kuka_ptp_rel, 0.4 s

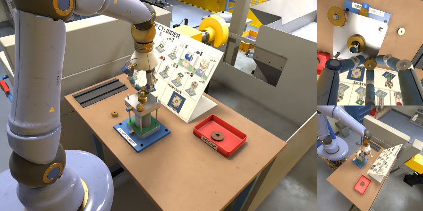R joints -8 14 6 103 -2 63 -54, 471 92 164, 0 0 -100, 37 93 0, 26, tips 0 -21 145, 18 11 146, -18 10 146. Torso joints 503. Base. Camera 1 -407 646, 57 52 -64, 69 -72 3

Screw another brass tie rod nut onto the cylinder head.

PTP_REL {A1 0.16, A2 0.01, A3 0.19, A4 -0.01, A5 -0.06, A6 0.00, A7 -1.18}
GRIP(32.8)
SET_thumb({thumb_x 0.0, thumb_y -2.3, thumb_z 1.0})
SET_index({index_x 3.6, index_y 1.5, index_z 0.3})
SET_middle({middle_x -4.2, middle_y 1.8, middle_z 0.3})
